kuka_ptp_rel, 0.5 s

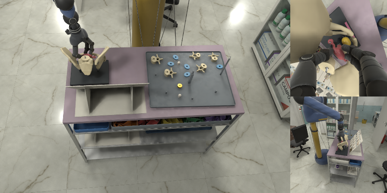R joints 80 130 -107 117 -57 -1 -30, 149 -800 1045, 13 4 -99, -24 97 1, 26, tips 0 -26 177, 15 17 176, -15 28 178. Torso joints 937. Base. Camera 1033 -1204 2159, -34 38 -86, 66 75 6

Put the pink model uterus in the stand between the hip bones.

PTP_REL {A1 0.00, A2 0.01, A3 -0.06, A4 -0.01, A5 0.05, A6 -0.01, A7 -0.03}
GRIP(34.3)
SET_thumb({thumb_x 0.0, thumb_y -12.6, thumb_z 2.2})
SET_index({index_x 0.0, index_y 4.9, index_z 0.0})
SET_middle({middle_x 0.0, middle_y 18.7, middle_z 4.1})
